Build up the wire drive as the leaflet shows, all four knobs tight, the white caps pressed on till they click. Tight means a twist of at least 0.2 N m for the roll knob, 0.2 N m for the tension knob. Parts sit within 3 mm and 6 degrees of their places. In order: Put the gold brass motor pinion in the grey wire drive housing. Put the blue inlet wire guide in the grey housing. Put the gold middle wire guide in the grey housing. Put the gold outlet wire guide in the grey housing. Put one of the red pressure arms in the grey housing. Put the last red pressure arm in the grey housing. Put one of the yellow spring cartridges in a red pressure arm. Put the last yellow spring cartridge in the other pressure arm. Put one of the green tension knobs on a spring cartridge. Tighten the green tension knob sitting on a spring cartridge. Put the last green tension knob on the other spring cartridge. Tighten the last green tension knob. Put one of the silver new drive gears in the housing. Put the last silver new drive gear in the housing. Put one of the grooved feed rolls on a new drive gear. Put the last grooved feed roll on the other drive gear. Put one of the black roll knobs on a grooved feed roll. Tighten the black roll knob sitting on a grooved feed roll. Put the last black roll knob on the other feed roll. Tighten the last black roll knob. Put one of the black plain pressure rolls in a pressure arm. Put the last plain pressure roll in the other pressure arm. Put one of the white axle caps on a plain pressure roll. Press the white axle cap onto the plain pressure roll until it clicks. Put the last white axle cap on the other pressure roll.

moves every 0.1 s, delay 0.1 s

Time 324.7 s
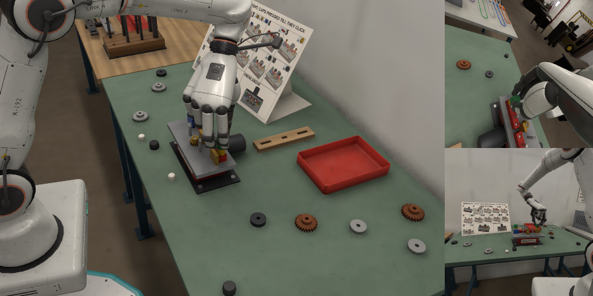C539 R501653448499600500466500406014t523546676i535581678m509582678r486561579l469560572e424564424

R498499499501518500500
R498499499501519501500
R499499499500520501500
R499498499500520500500
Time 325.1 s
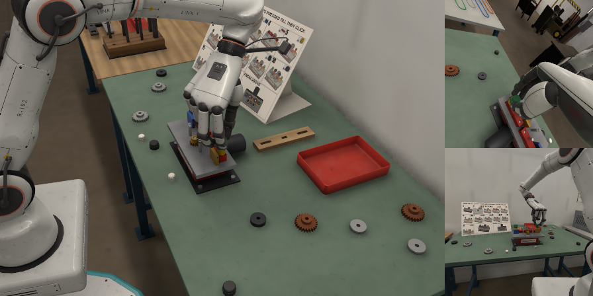C539 R500653448499600501444500417014t523546676i535581678m509582678r486561579l469560572e429567425

R498498499501519500500
R498499499501516500500
R498499499501509500500t502528490m500489495
R498499499501503500500
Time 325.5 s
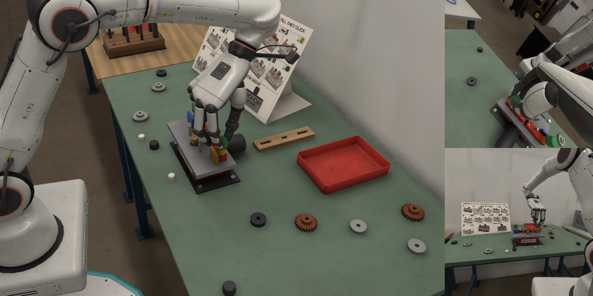C539 R500653448499600501423500436014t522546676i535581678m509582678r486561579l469560572e434569425

hold
hold
R499499499500506500500
R499499499500514500500
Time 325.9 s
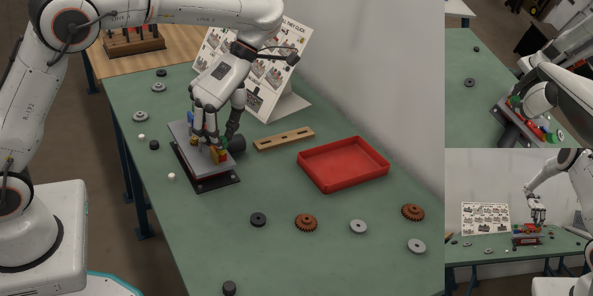C539 R500653448499600501421500438014t522546676i535581678m509582678r486561579l469560572e434569425

R498499499500518500500
R498499499501519500500
R499499499501520500500
R499499499501520500500
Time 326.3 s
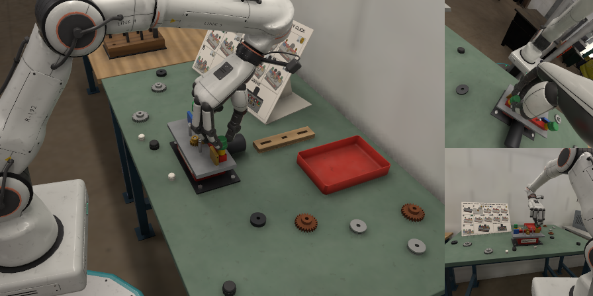C539 R500653448500600501409500460014t522546676i535581678m509582678r486561579l469560572e437571423

R498499499501518500500
R498498499501515500500
R498498499500509500500
R498498499500503500500
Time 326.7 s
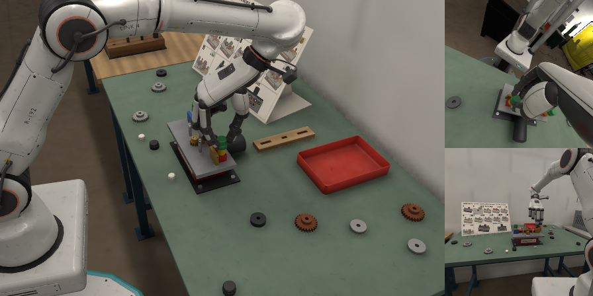C539 R500653448500600501401500486014t521546676i535580678m509582678r486561579l469560572e438571420

hold
R498498499501500500500
hold
R498498499500501500500t505529490i495483493
